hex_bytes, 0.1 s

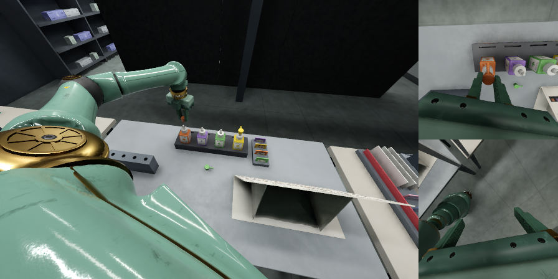R 549 196 -329, 0 100 0, 77 0 -63, 110. L -126 440 527, 0 100 0, 91 0 -41, 24. Base. Head 39 49. Camera 635, 0 75 66, 100 0 0

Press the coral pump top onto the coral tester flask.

800800800800800800000800800800800800800FFF800800800800800
